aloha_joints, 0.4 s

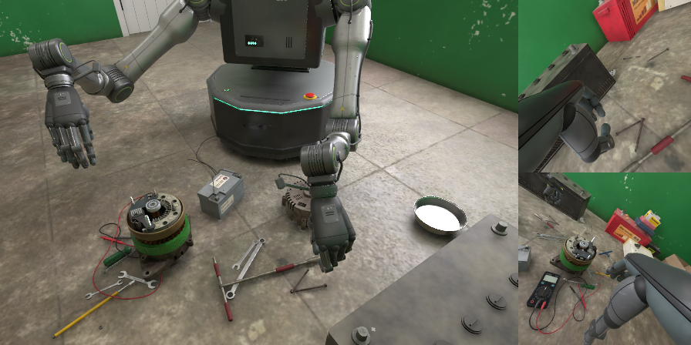R joints 36 42 97 61 -93 -14, 681 -382 292, 0 0 -100, 80 60 0, 114, tips 18 -13 147, 25 124 148, 5 125 149, -15 125 145, -33 123 122. L joints 36 7 81 -11 -84 31, 772 266 112, 0 0 -100, -91 -42 0, 6, tips 21 -39 128, 21 -74 129, 8 -52 88, -12 -48 79, -25 -47 71. Torso joints 27. Camera 1265 258 761, -76 -21 -62, -25 97 -3
[0.629, 0.116, 1.419, -0.187, -1.469, 0.547, 0.05, 0.021, -0.039, 0.128, 0.021, -0.074, 0.129, 0.008, -0.052, 0.088, -0.012, -0.048, 0.079, -0.025, -0.047, 0.071, 0.634, 0.740, 1.688, 1.063, -1.625, -0.247, 1.00, 0.018, -0.013, 0.147, 0.025, 0.124, 0.148, 0.005, 0.125, 0.149, -0.015, 0.125, 0.145, -0.033, 0.123, 0.122, 0.027]

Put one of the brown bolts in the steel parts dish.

[0.616, 0.091, 1.278, -0.221, -1.313, 0.584, 0.05, 0.021, -0.038, 0.128, 0.021, -0.074, 0.129, 0.007, -0.052, 0.088, -0.012, -0.048, 0.079, -0.025, -0.047, 0.071, 0.633, 0.803, 1.595, 1.179, -1.598, -0.405, 1.00, 0.018, -0.013, 0.147, 0.025, 0.124, 0.148, 0.005, 0.125, 0.149, -0.015, 0.125, 0.145, -0.033, 0.123, 0.122, 0.027]
